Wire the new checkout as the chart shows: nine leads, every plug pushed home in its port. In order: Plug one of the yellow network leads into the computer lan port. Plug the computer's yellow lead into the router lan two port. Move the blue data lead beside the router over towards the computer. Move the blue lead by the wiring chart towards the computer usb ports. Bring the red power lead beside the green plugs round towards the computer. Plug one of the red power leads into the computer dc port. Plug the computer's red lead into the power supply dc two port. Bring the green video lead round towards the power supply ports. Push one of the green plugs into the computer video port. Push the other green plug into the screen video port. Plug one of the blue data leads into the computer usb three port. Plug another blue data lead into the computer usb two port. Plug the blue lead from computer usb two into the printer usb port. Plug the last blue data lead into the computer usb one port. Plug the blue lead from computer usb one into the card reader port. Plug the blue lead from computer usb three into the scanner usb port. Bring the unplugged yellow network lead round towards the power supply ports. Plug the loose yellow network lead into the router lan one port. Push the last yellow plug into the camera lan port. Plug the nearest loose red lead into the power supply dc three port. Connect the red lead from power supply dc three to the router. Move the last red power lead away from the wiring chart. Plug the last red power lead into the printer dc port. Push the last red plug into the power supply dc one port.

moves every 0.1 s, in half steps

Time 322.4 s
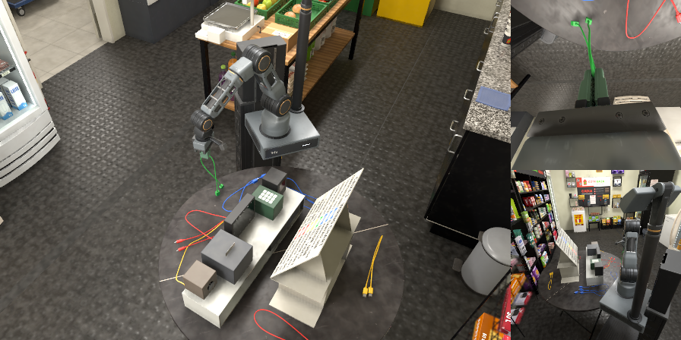C545 R447809583500600500466500406003e501720636

hold
hold
hold
hold
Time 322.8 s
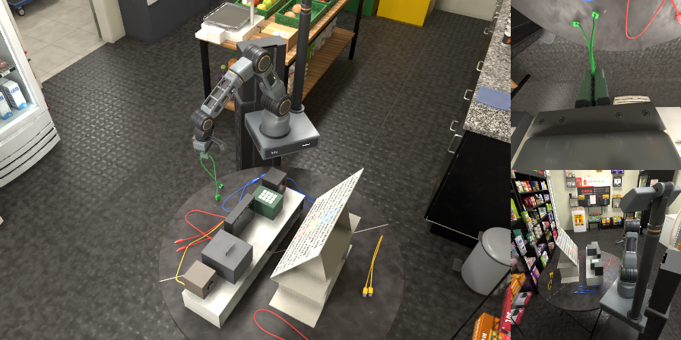C545 R447809583500600500466500406003e501720636

hold
R499506496
R495512491500502500500
R492518489
